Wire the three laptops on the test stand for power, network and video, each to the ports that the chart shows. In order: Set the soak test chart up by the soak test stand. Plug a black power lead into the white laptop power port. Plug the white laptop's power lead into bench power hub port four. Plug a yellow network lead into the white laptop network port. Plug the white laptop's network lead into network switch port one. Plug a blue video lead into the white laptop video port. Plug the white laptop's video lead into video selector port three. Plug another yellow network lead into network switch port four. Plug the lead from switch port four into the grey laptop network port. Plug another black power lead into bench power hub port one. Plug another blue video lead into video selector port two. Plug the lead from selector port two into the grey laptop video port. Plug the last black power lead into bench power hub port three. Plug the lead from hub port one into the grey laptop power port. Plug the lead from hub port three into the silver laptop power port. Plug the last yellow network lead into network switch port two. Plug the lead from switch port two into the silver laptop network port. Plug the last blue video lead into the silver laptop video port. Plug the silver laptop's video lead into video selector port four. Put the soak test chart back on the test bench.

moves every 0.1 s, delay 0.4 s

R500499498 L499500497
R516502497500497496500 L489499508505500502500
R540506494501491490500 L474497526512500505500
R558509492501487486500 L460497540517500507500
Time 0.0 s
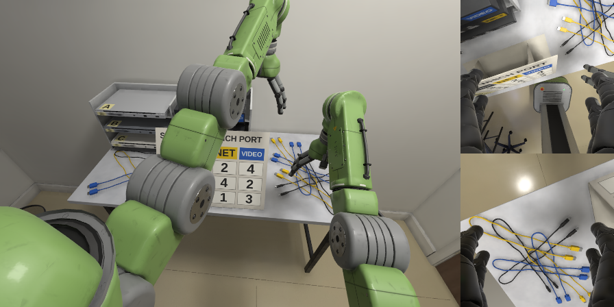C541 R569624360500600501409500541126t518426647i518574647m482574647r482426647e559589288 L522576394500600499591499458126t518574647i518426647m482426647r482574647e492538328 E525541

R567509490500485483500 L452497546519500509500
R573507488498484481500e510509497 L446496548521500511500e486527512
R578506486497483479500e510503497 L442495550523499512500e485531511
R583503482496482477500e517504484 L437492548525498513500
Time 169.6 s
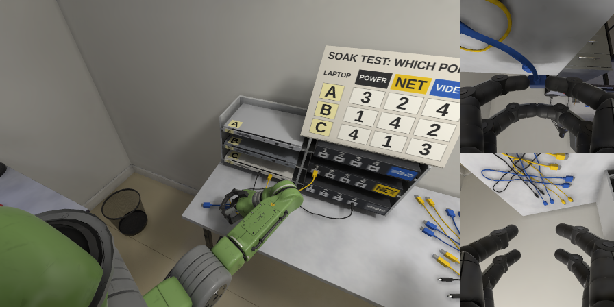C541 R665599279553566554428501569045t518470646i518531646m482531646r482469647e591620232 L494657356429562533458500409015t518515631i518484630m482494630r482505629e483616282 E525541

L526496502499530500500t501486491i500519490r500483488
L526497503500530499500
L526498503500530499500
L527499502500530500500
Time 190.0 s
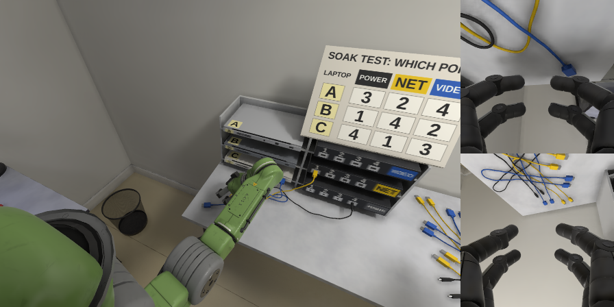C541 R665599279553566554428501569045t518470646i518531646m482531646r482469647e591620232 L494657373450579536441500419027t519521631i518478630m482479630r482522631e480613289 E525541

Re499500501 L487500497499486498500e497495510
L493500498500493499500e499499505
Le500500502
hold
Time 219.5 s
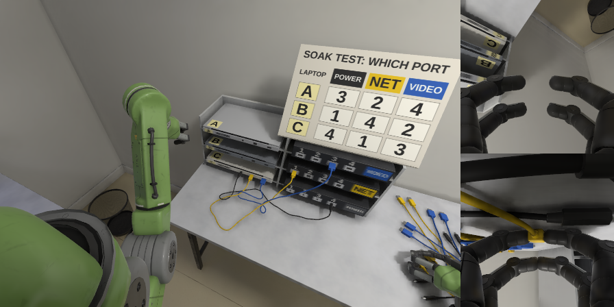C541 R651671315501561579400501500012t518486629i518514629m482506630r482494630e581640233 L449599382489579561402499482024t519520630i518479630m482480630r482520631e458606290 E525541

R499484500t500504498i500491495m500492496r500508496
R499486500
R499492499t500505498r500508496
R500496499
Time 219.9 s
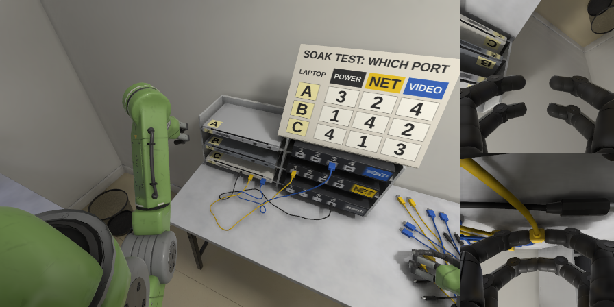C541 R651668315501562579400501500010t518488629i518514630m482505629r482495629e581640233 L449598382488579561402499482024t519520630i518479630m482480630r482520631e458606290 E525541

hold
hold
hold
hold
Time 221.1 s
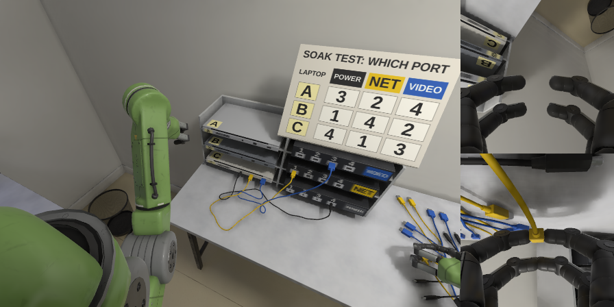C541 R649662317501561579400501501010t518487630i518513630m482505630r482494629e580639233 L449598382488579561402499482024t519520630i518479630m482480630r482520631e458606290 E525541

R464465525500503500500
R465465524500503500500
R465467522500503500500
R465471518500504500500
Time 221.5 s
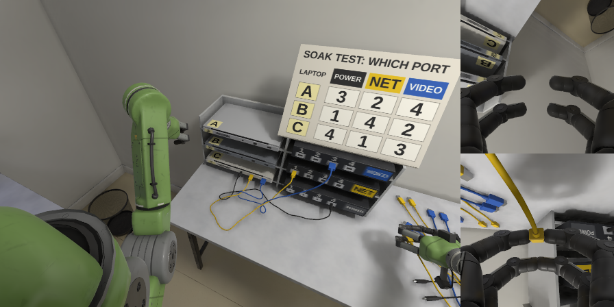C541 R637650325505562578400501506010t518487630i518513630m482505630r482494629e575639235 L449599382488579561402499482024t519520630i518479630m482480630r482520631e458606290 E525541

R463475513500505501500
R458484504499507501500
R453492496499509500500
R451497491500511500500
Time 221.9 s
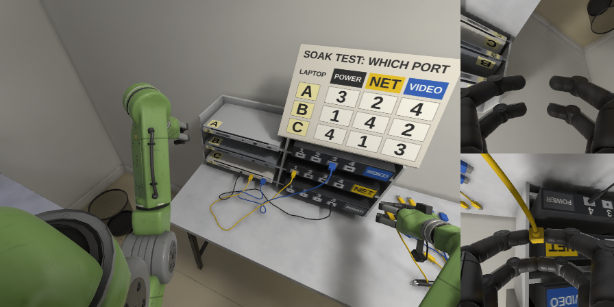C541 R620634337510562578401501512010t518487630i518513630m482505630r482494629e570636240 L449599382488579561402499482024t519520630i518479630m482480630r482520631e458606290 E525541

R452500489500512501500t500506497i500489494m500490494r500510495
R457504491500511501500t500508496i500487492m500488492r500512493
R463509496499509500500t500509495i500485491m500486491r500513492
R479514509500506500500t500510494i500483489m500484489r500515490
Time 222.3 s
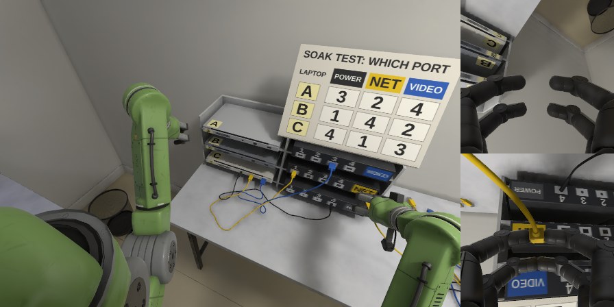C541 R602628338519563575403501524010t518487630i518513630m482505630r482494629e562636240 L449599381488579561402499482024t519520630i518479630m482480630r482520631e458606290 E525541

R495518522501504500500t500506497i500488493m500489494r500510494
R508521530t500505498i500490494m500491495r500509495
R514521531502500500500t500507497i500488493m500489493r500511494
R513517525502500499500t500508495i500486491m500487491r500512492
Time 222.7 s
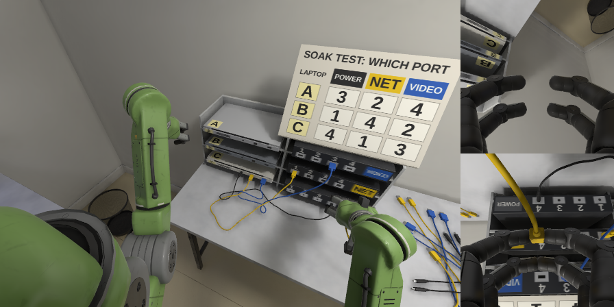C541 R587630335530563572407501538010t518488630i518513630m482505630r482495629e553639233 L449599382489579561402499482024t519520630i518479630m482480630r482520631e459606290 E525541

R509511517t500510495i500484490m500485490r500514491
R504504508t500511494i500482488m500484488r500516489
Rt500510494i500483489m500485489r500515490
R501499499t500508496i500485491m500487492r500513492
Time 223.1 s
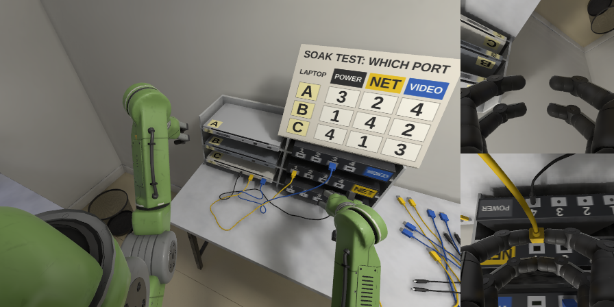C541 R588640348532562572409500541010t518487630i518513630m482505630r482495629e553640238 L449599382489579561402499482024t519520630i518479630m482480630r482520631e458606290 E525541

Rt500504498i500490495m500492496r500508496
hold
Rm500492495
hold
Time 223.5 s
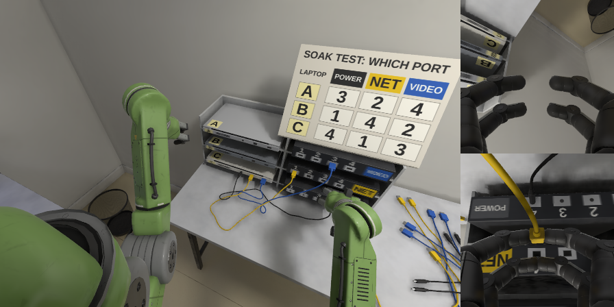C541 R590641352533561572409501541010t518488630i518513630m482505630r482495629e554640241 L449599381489579561402499482024t519520630i518479630m482480630r482520631e458606290 E525541

hold
R501500498
hold
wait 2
R501498502501501500500
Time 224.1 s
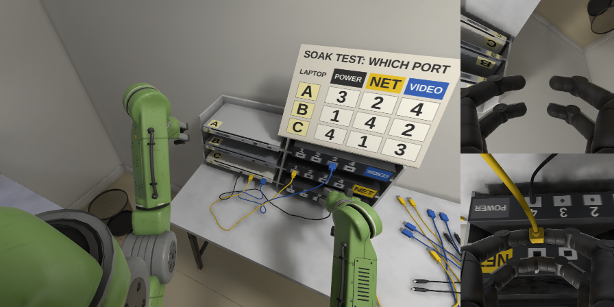C541 R590641352533561572409501541010t518487630i518513630m482505630r482495630e554640241 L449599381489579561402499482024t519520630i518479630m482480630r482520631e458606290 E525541

R503498505501503500500
R505497508500505501500
R505497510500505501500
R505496510
R504497507500501500500
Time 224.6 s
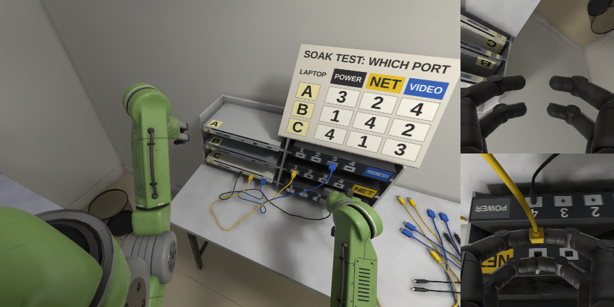C541 R590642352533561572409501541010t518487630i518513630m482505630r482495630e554640241 L449599382489579561402499482024t519520630i518479630m482480630r482520631e458606290 E525541

R503497504
R502497502
R501498501
hold
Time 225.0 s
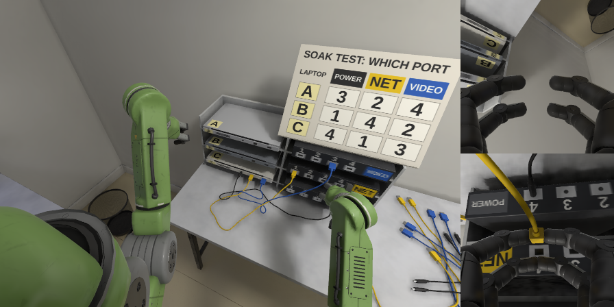C541 R592641356537561570412500547010t518487630i518513630m482505630r482495630e555638246 L449599382489579561402499482024t519520630i518479630m482480630r482520631e458606290 E525541

hold
hold
R501495500
R502492502501499500500
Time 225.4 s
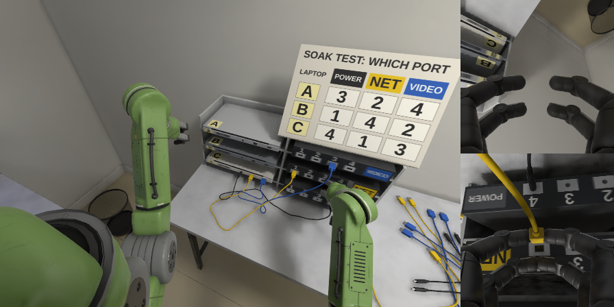C541 R594640358537561570412500547010t518487630i518513630m482505630r482495630e556637248 L449599381489579561402499482024t519520630i518479630m482480630r482520631e458606290 E525541

R502492502
R502495501
R501497501
R501499502
R502499503
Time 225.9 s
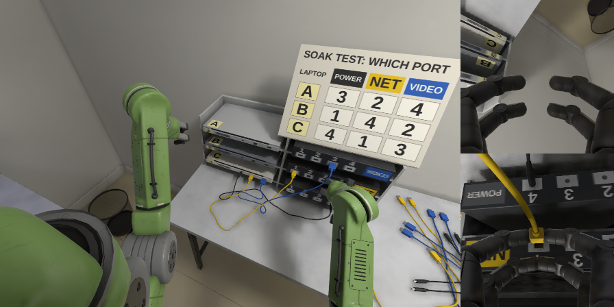C541 R594638359537561570412499547010t518487630i518513630m482505630r482495630e556636249 L449599381489579561402499482024t519520630i518479630m482480630r482520631e458606290 E525541

R502499503
hold
R501499501t500506497i500489493m500490494r500510494
Rt500508496i500487492m500488492r500512493
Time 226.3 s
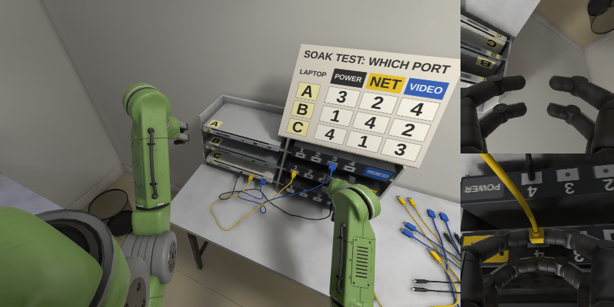C541 R594637360536561571411499546010t518487630i518513630m482505630r482495630e556636250 L449599381489579561402499482024t519520630i518479630m482480630r482520631e458606290 E525541

Rt500509495i500485491m500486491r500513492
Rt500510494i500483489m500485489r500515490
R501499501501500500500t500513491i500479485m500480485r500519486
R501499500506500497500t500517489i500474481m500476481r500523482
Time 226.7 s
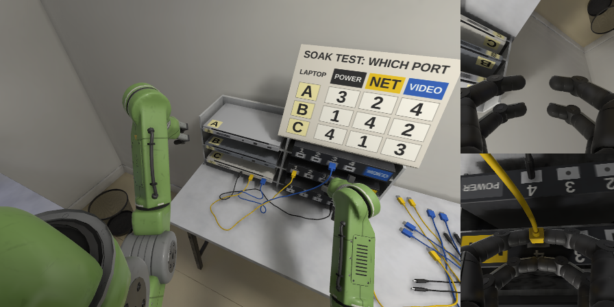C541 R595637361536561571411499546010t518487630i518513630m482505630r482495629e557636251 L449598382489579561402500482024t519520630i518479630m482480630r482520631e458606290 E525541

R500498499511501494500i500474480m500476480r500524481
R499497498514501493500i500474482m500476482r500523483
R499497497514500493500t501513493i499479486m500481487r500519488
R500497499510500495500t501509496i499484491m500486492r500514492
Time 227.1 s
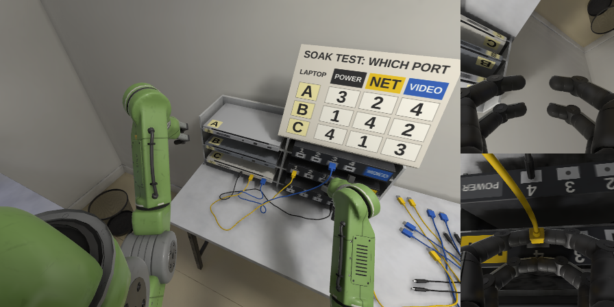C541 R595637361536560571411499546010t518488630i518513630m482505629r482495629e557636251 L449599382489579561402499482024t519520630i518479630m482480630r482520631e458606290 E525541

R502497501t500508496i499485491m500487492r500512493
R503498502503500498500t500509495i499484490m500486491r500514491
R503499503505500497500t500511493i499481488m500483488r500516489
R503499503510500495500t500513492i499479486m500481486r500519487
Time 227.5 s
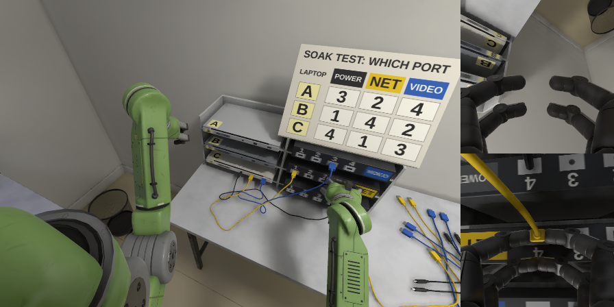C541 R595637361542544580411499546010t518488630i518514630m482505630r482495629e554641242 L449599381489579561402499482024t519520630i518479630m482480630r482520631e458606290 E525541

R503498503514501493500t500514491i499476484m500478484r500521484
R503498503515501492500t500516490i499474482m500476481r500523482
R503500503513500493500t500518488i499472479m500474478r500525479
R503501504508500496500
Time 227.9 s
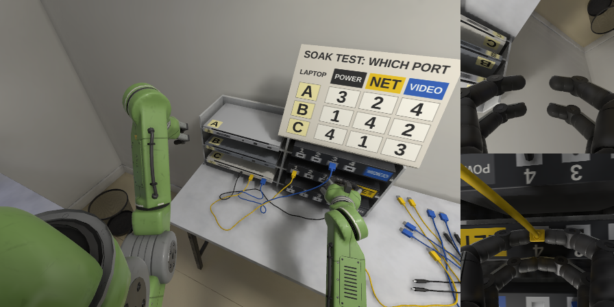C541 R595636362543537582411500546010t519488630i518514630m482505630r482495630e554642241 L449599382489579561402500482024t519520630i518479630m482480630r482520631e458606290 E525541

R504500504504500498500t500517489m500475479
R504499504
hold
R504498505
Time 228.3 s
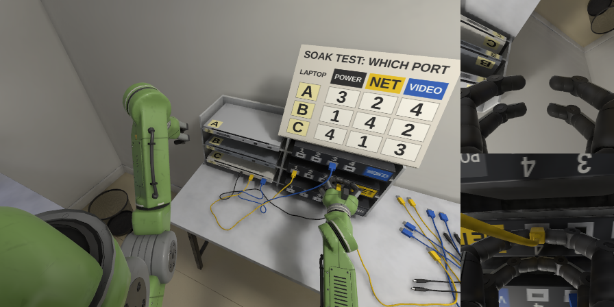C541 R596635363546516587412500547010t519488630i518514630m482505630r482495629e553645236 L449599382489579561402500482024t519520630i518479630m482480630r482520631e459606290 E525541

R504498504500500501500
R503499502496500503500
R501499500493501504500
R500500500494501503500
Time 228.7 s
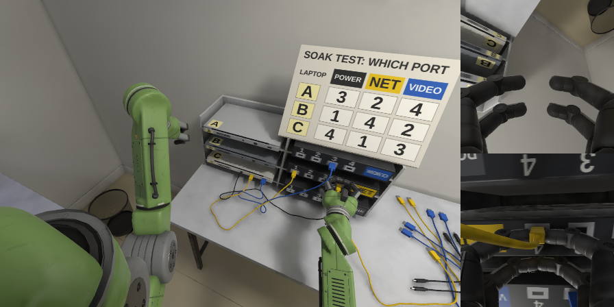C541 R596635364546513588411500546010t519488630i518514630m482505630r482495629e553646236 L449598382489579561402500482024t519520630i518479630m482480630r482520631e459606291 E525541

hold
hold
hold
Rt499513493i500479487m500481487r500519487
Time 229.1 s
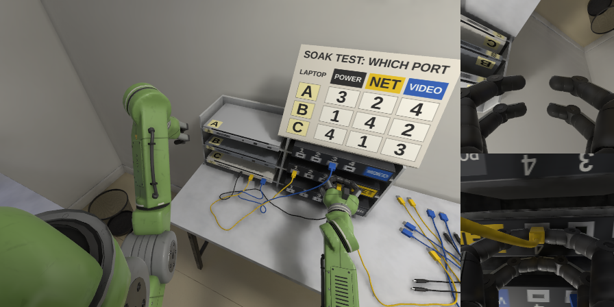C541 R596635363546520587411500547010t519488630i518514630m482505630r482495629e553645237 L449599382489579561402499482024t519520630i518479630m482480630r482520631e458606290 E525541

Rt500504497i500492496m500493496r500507496
Rt500499500i500500501m500499500r500501500
Rt500499500i500501500m500501500r500499500
Rt500498500i500502500m500501500r500499500
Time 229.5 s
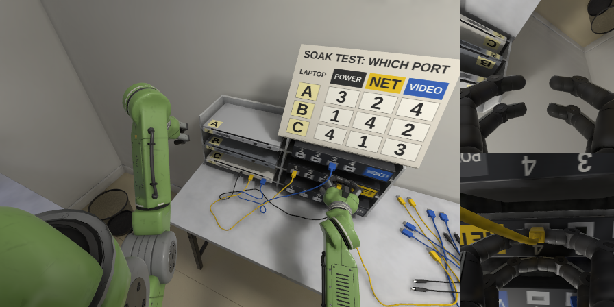C541 R596635363546522586412500547010t519488630i518513630m482505630r482495629e553644237 L449599382489579561402499482024t519520630i518479630m482480630r482520631e458606290 E525541

Rt500498500i500503500m500502499r500498499
Rt500495500i500506500m500506499r500494499
Rt500495500m500510500r500490500
Rt500498500i500502500
Ri500499500
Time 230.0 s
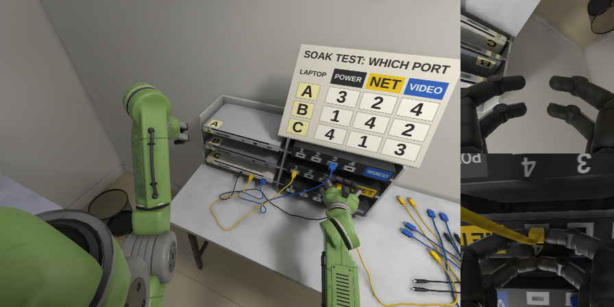C541 R596635363546523586412500547013t519486630i518515630m482507631r482493630e553644237 L449599382489579561402499482024t519520630i518479630m482480630r482520631e458606290 E525541

Rt499501500i500498500
Rr500499500
Rm500501500
hold
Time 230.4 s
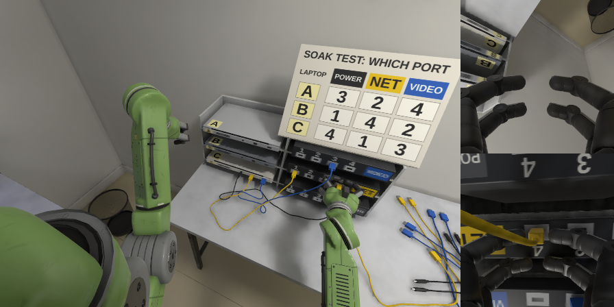C541 R596635363546523586412500547023t519481630i518520630m482515630r482485630e553644237 L449599381489579561402499482024t519520630i518479630m482480630r482520631e458606290 E525541

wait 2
R500499498
R498499495
R496498491
R493496486498500501500
R491493481495500503500
R490490479489500506500
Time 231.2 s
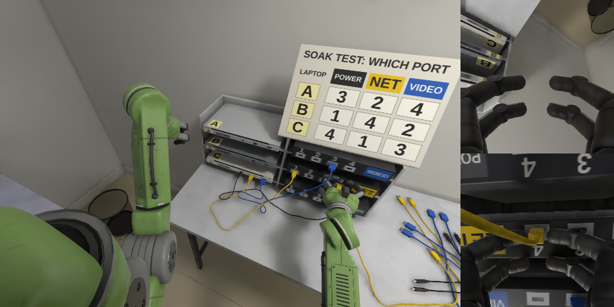C541 R596635363546523586412500547021t518482630i518518630m482518631r482482630e553644237 L449599382489579561402499482024t519520630i518479630m482480630r482520631e458606290 E525541

R490488479482500509500
R490486479478499511500
R490484480478499512500
R491486483481500510500
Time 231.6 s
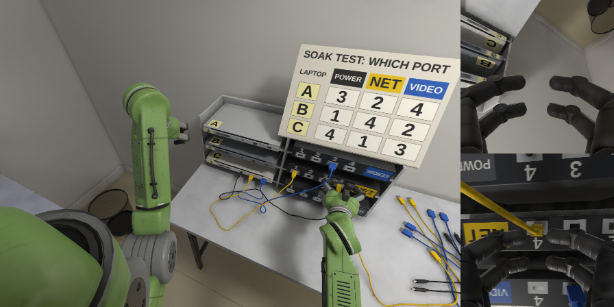C541 R593634358545526585412500547021t518482630i518518630m482518631r482482630e552644233 L449599381489579561402499482024t519520630i518479630m482480630r482520631e458606290 E525541

R494490488486500507500
R497495493492500504500
hold
hold
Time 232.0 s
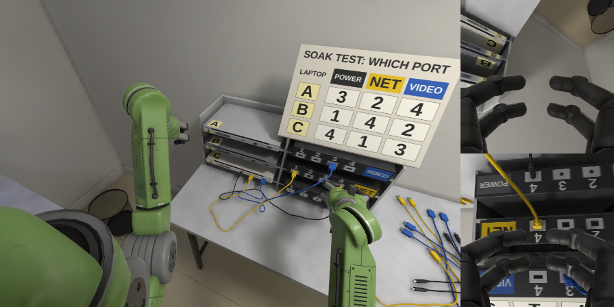C541 R588630349539555574411500546021t518482630i518518630m482518631r482482630e553638240 L449599382489579561402499482024t519520630i518479630m482480630r482520631e458606290 E525541

hold
R498494493t500499500i500501500m500501500r500498500
R497489486
R503488480499498500500m500501500 L498499499501501500500
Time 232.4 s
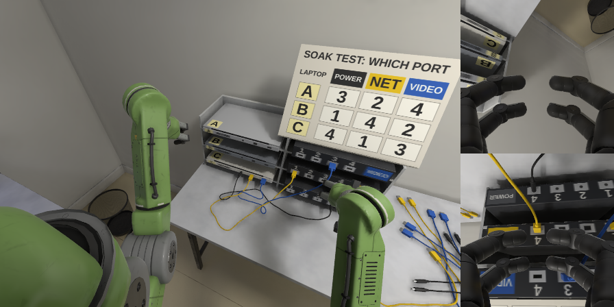C541 R586628345535566566411500546021t518482630i518518630m482518631r482482630e554634245 L449599382489579561402499482024t519520630i518479630m482480630r482520631e458606290 E525541

R513491476498497500500 L495498500
R527501477497495501500 L492498502502502500500
R540512480497493502500 L489498503503504501500
R550520482496492502500 L488498503503505501500
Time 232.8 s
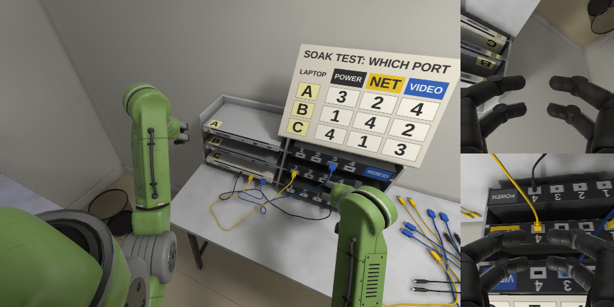C541 R585625343535566566411500546022t518481630i518519630m482518631r482481630e554634244 L449599381489579561402499482024t519520630i518479630m482480630r482520631e458606290 E525541

R553523483496491502500 L488498503504505500500
R553523484496491502500 L487498503504504500500
R553522483495491501500 L487498503503504500500
R553522482495492500500 L487497503503505500500
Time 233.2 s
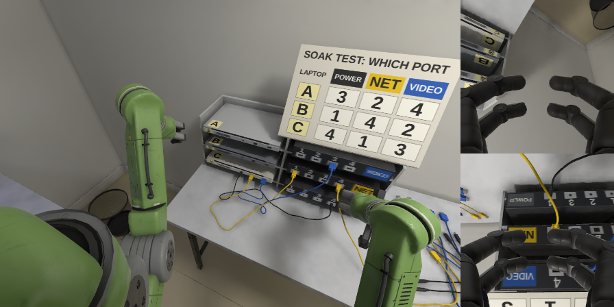C541 R593625335530569566409501541022t518481630i518519630m482519631r482481630e558634239 L447598383490577563401500485024t519520630i518479630m482480630r482520631e457607290 E525541

R552522482496492500500 L487498502504505500500
R553523483496492501500 L487498502504504500500
R554522483495492501500 L487499502503504501500
R554521483495492500500 L488499502503505500500
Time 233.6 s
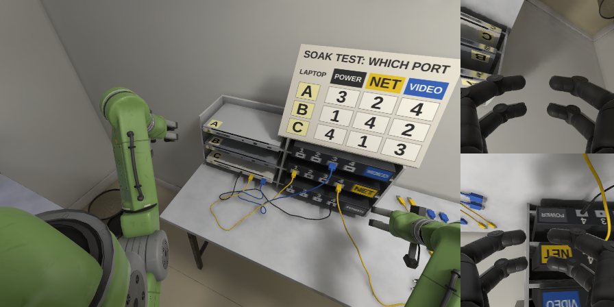C541 R618636327517574565403500526022t518481630i518519630m482519631r482480630e567633239 L441597385495574567400500493024t519520630i518479630m482480630r482520631e453609291 E525541

R552521484495492499500 L487499502504505500500
R550520485495492499500 L487498503504504500500
R545518487496493499500 L487498502503504500500
R534514490497495499500 L491499501502503500500
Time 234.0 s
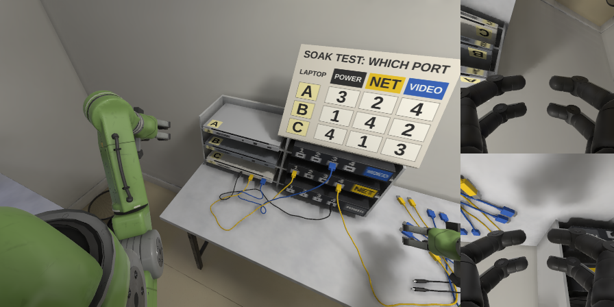C541 R641646320508579561401499513022t518481630i518519630m482519631r482480630e580630241 L435597386500571571400500500024t519520630i518479630m482480630r482520631e450610291 E525541

R520509493498497499500 L493499500
R509504496 L496499500501501500500
hold
hold
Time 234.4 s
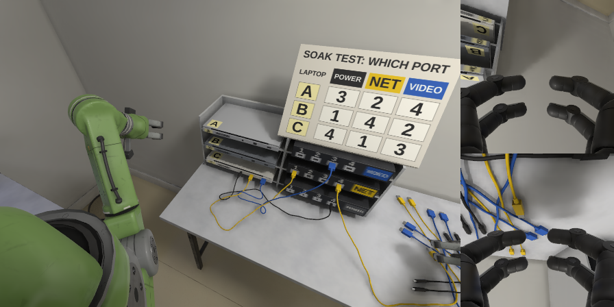C541 R660654314501582557400500502022t518481630i518519630m482519631r482480630e596623243 L431596388504567574400500506024t519520630i518479630m482480630r482520631e446611291 E525541

Re502506502 Le496511510
R499499500
hold
hold
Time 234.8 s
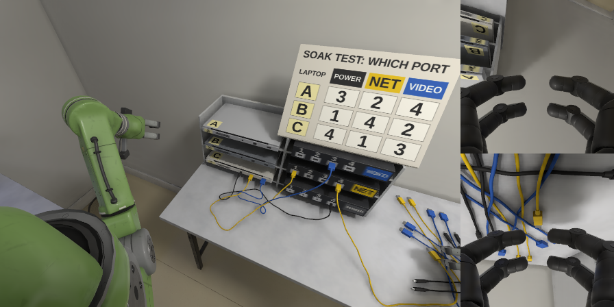C541 R668658312498583555400500497022t518481630i518519630m482519631r482480630e601621243 L429596388506566575400500508024t519520630i518479630m482480630r482520631e445611291 E525541

hold
hold
L499500498
hold
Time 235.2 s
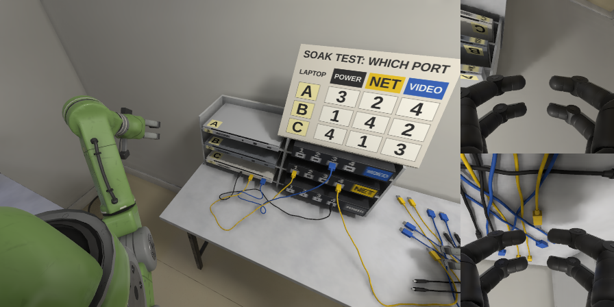C541 R668658312499583555400500498022t518481630i518519630m482519631r482480630e601622243 L429596388506566575400500508024t519520630i518479630m482480630r482520631e444613294 E525541

hold
R499499499
hold
hold
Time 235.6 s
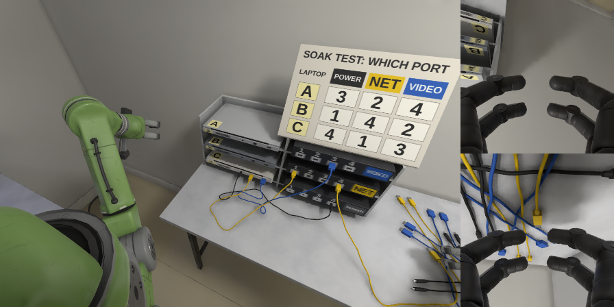C541 R668658312499583555400500498022t518481630i518519630m482519631r482480630e601622244 L429596388506566575400500508024t519520630i518479630m482480630r482520631e444613294 E525541

R499502502503500500500
R499507505508499500500
R499514508514499500500 L500499499
R500518510518499500500
R500519509517499501500
R500517508515500500500
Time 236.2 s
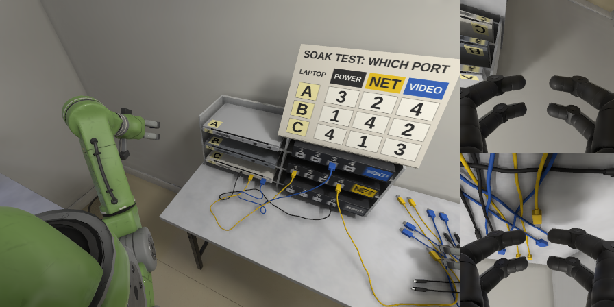C541 R668659313499582558400500498022t518481630i518519630m482519631r482480630e600622243 L429596388506566575400500508024t519520630i518479630m482480630r482520631e444613293 E525541

R499515505510500500500
R498514502
R499510501
R499507500
